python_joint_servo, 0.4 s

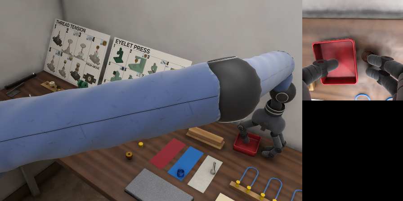R joints 101 43 -128 56 -68 29 -165, 922 -604 20, 0 10 -100, 0 -100 -10, 58, tips 0 -41 166, 15 40 168, -15 40 168. Torso joints 633. Base. Camera 103 -750 763, 63 51 -58, 63 -78 0
arm.servo_j([1.768, 0.750, -2.228, 0.969, -1.180, 0.498, -2.884])
arm.gripper.move(0.058)
arm.move_thumb(0.000, -0.041, 0.166)
arm.move_index(0.015, 0.040, 0.168)
arm.move_middle(-0.015, 0.040, 0.168)
torso.move(0.633)
base.move(0.000, 0.000, 0.000)

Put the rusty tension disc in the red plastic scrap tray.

arm.servo_j([1.763, 0.751, -2.227, 0.970, -1.175, 0.495, -2.882])
arm.move_thumb(0.000, -0.042, 0.167)
arm.move_middle(-0.015, 0.039, 0.168)
